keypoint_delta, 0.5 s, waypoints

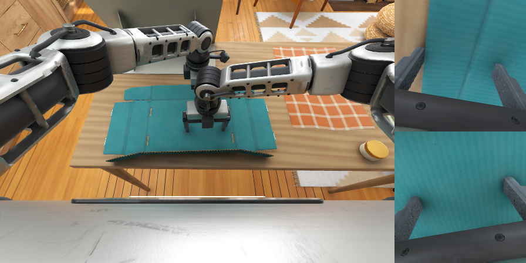R 27 508 273, 0 100 -1, 100 0 4, 110. L 2 497 418, 0 100 -2, 4 -2 -100, 91. Base. Head 0 63. Camera 523, 0 89 45, 100 0 0

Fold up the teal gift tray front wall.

R500519500496500499505500499 L502491494500496497500502487 B500500500 E501500
